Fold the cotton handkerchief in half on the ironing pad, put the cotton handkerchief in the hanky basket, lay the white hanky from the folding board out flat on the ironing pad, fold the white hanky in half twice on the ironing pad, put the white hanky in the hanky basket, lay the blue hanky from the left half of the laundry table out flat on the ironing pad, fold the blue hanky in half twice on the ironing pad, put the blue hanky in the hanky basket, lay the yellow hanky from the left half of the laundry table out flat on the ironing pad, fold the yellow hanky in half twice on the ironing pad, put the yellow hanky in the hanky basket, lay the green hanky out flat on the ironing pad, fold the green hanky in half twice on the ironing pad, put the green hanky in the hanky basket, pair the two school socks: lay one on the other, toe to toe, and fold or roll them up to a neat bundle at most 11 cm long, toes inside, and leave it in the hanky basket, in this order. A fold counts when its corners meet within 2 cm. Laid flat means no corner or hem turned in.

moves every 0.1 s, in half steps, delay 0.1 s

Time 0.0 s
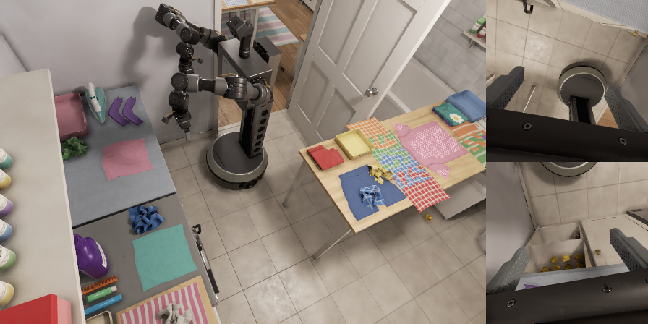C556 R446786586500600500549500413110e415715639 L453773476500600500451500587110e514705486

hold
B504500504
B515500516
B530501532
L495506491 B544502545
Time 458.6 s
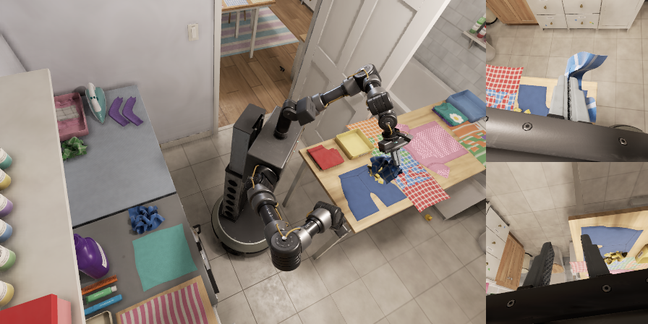C556 R641792362547587516455508589038e559722314 L701738418545572448411530465002e672699514

hold
hold
hold
hold
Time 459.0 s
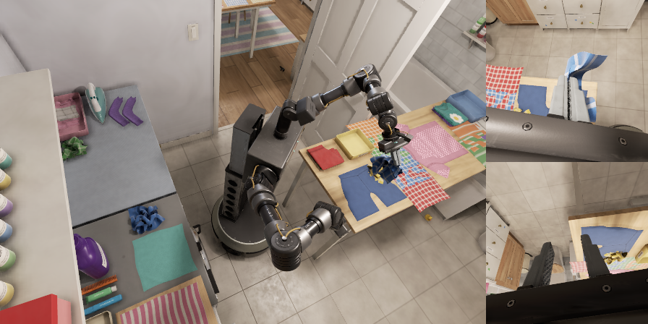C556 R641792362547587516454508589038e559722314 L701738418545572448411530465002e672699514

hold
hold
hold
B498500497
B494500491
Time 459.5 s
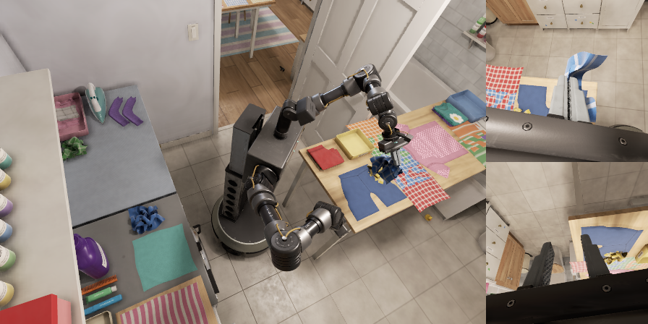C556 R641792362547587516455508589038e559722314 L701738418545572448411530465002e672699514

B488500484
B481500477
R494498499 B474500472
B469500467
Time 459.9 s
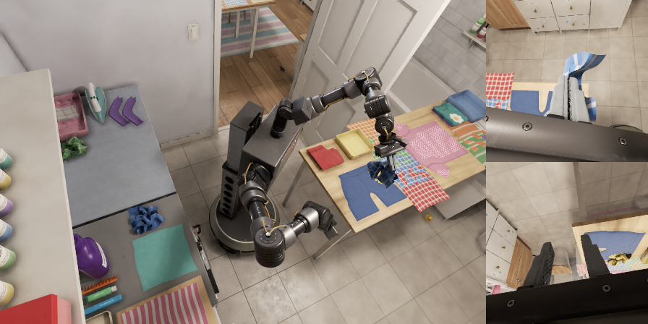C556 R627792359548587512462508592038e545722317 L692739410541572444409530472002e671699509

B465501460
R499498502 L498500501 B459501452
L497500499 B455501446
R494498502 B451501440
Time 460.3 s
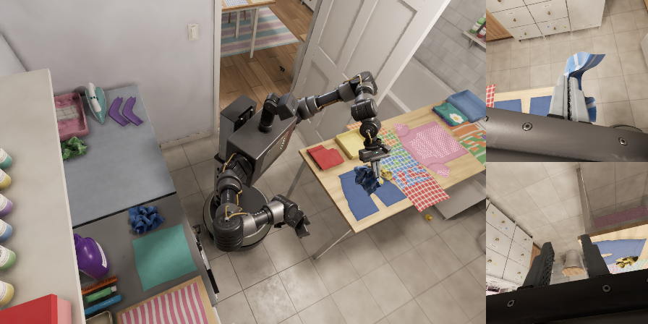C556 R592792359550587504478508597038e500722334 L664739398531572438405530488002e660699499

B448502433
L499498503 B445502428
B444503424
B442503420
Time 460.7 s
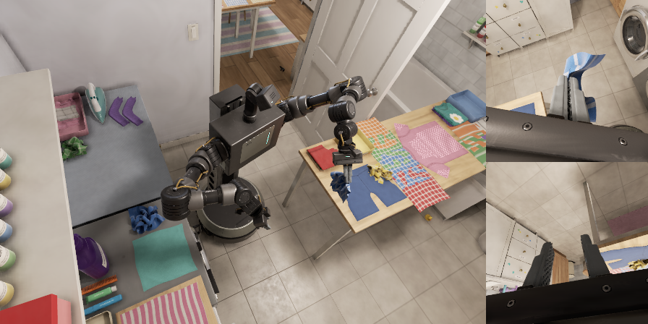C556 R548792368550587493500508600038e454722363 L627738390517572433405530509002e646699489

L498500501 B440504418
R497498503 B440504419
B441504418
B442504420
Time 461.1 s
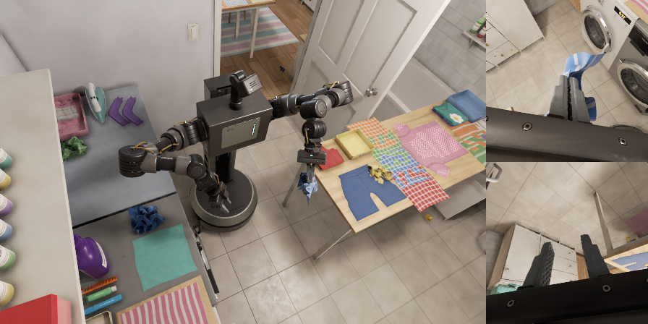C556 R503792389546586481524508597038e410722407 L585738391500572431410531532002e627699482

B443504421
B446504425
B448503429
R503500499 B451503434
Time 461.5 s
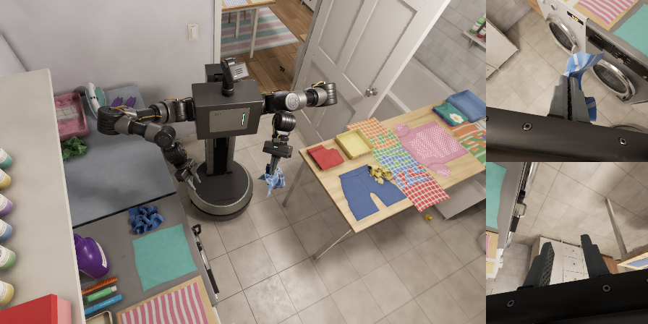C556 R471792413541587472544508590038e387722444 L552738399485572432419530550002e614699479

L504498502 B457503440
R505500498 B461502445
L503502497 B466502455
L506502496 B471501461
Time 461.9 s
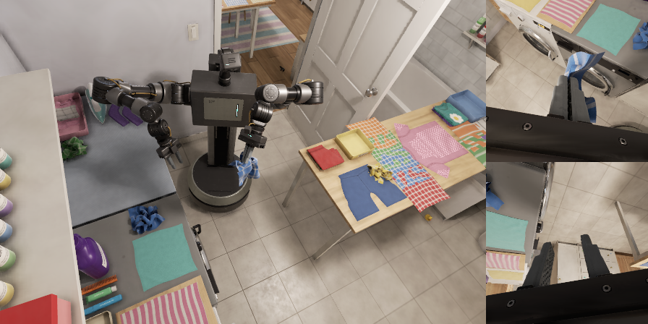C556 R448792440536586465559509581038e370722487 L525738411474572436429531563002e599699479

R503500497 L505502497 B477501469
B482501477
L503502497 B488501484
R503502497 L503502497 B495501492
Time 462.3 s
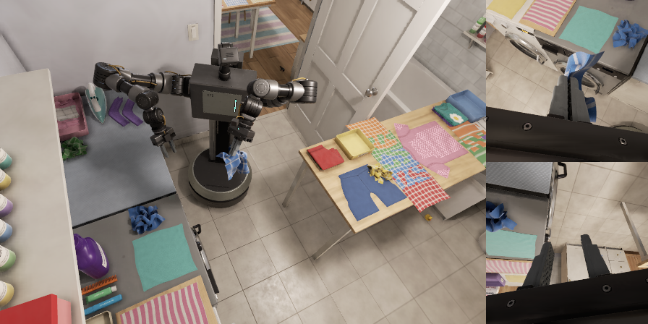C556 R438792454533586462565509575038e364722511 L513738419468572438435530569002e592699481

B500501492
B501501484
B500501472
R495500503 B500501462
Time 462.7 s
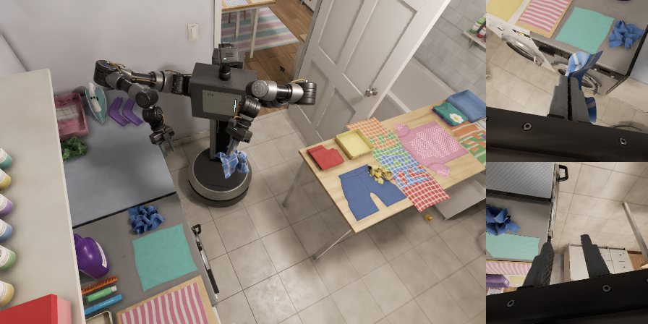C556 R436792456531587461568508573038e363722516 L509739419466572440437530571002e590699480

L493496507 B500501453
R497498504 B500501443
R498500500 B500501436
L500500500 B501501431
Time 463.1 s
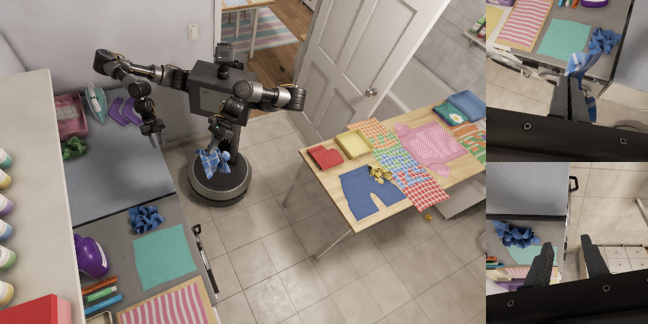C556 R419792468525587457578508562038e357722536 L486738420458572445448530580002e577699469

R500500502 B501501426
B501501423
L498498502 B500501422
B500501421
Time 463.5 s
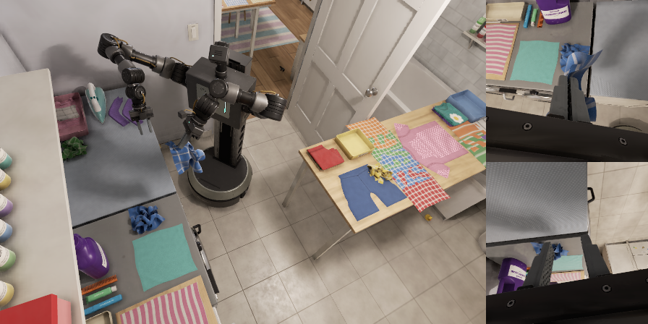C556 R397792493513587452591508540038e354722578 L449738429445572458471530591002e547699452

L500500502 B501501426
B501501428
B501501433
B501501439
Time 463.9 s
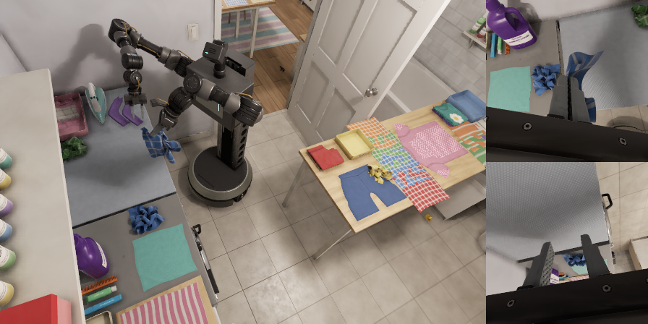C556 R384792515504587450597508522038e358722603 L423738443438572469488530595002e527699447

B501501448
B501501458
L503498498 B501501469
L504500495 B501501479
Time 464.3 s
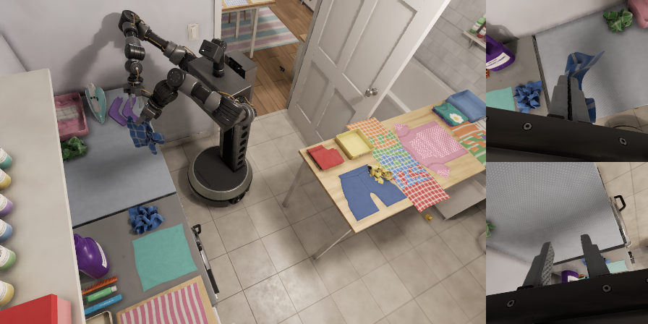C556 R378792533496587450599508507038e366722626 L406738456434572479502530595002e507699444

R502500496 B501501490
R502500496 L502500496
hold
L502500499
